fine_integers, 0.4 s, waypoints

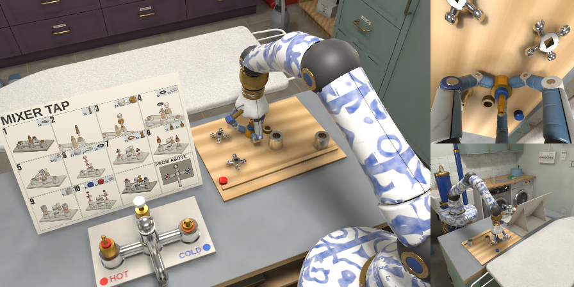R 616 70 16, 0 0 -100, 100 -7 0, 27, tips 0 -23 132, 19 10 132, -18 10 132. Base. Camera -121 432 853, 64 -22 -73, -35 -94 -3
61637,6970,1638,22933,21438,34,2729,0,-2325,13179,1894,985,13200,-1759,1019,13205,0,0,0

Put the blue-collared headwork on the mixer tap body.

61649,6987,2322,22932,21437,38,1229,0,-1532,12736,642,313,12401,-468,256,12354,2,-4,0
